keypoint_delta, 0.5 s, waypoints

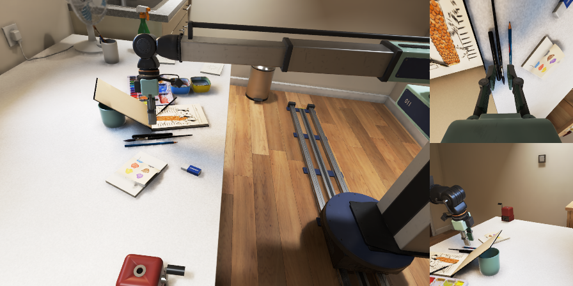R -164 491 700, 6 95 -29, 16 -30 -94, 22. Camera 564, 6 63 77, 100 -9 0

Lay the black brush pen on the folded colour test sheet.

R501515517501499493507496495
